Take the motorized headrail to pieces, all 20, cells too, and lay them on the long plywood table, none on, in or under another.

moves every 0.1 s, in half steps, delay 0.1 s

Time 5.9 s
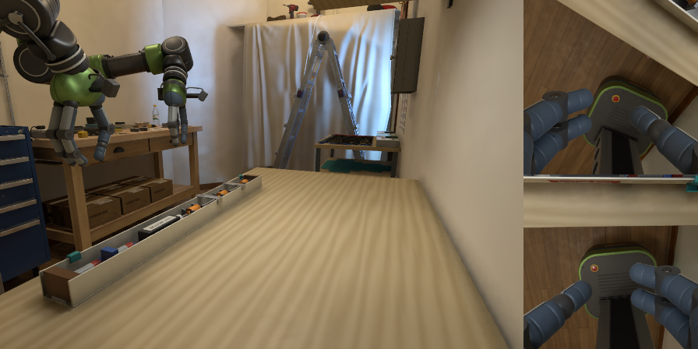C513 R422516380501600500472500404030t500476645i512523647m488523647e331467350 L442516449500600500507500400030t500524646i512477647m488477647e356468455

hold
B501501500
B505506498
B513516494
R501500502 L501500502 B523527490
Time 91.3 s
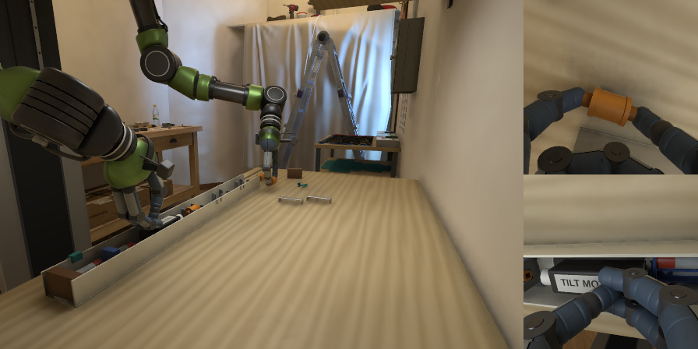C513 R451543371511595528464530412000t500500642i512499644m488499644e366468375 L506549464500600500484500401011t500525644i512472649m488522598e427465479

L498512500
hold
hold
L500500498
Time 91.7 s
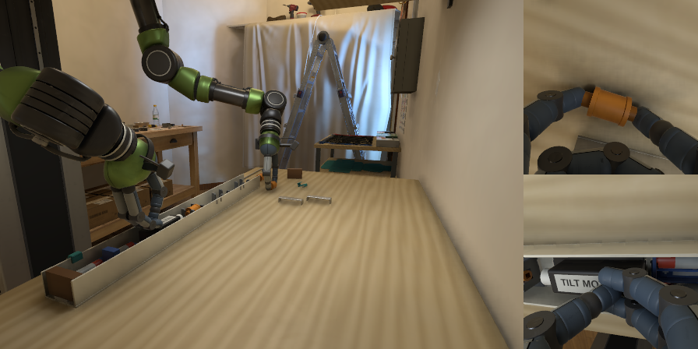C513 R451543371511595528464530412000t500500642i512499644m488499644e366468375 L505550464500600500484500401011t500525644i512472649m488522598e427465479

hold
Lt500508500i500494500
hold
Lt500508500i500493500
Lt500507500i500495499
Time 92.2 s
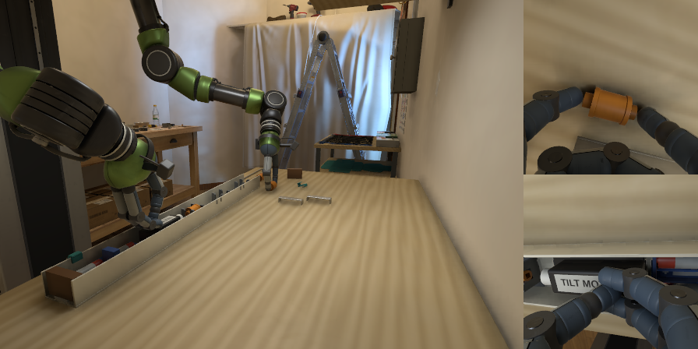C513 R451543371511595528464530412000t500500642i512499644m488499644e366468375 L506550464500600500484500401022t500533644i512467649m488522598e427465479

Lt500504501i500498499
Lt500502501
Li500500499
hold
Li500500499
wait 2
L498478500
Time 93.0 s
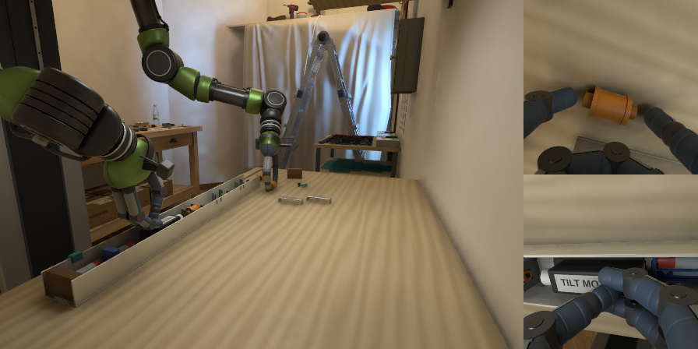C513 R451543371511595528464530412000t500500642i512499644m488499644e366468375 L506550464500600500484500401025t500536645i512466647m488522598e427465479

L497454495
L486430480
L469424458
L448442428
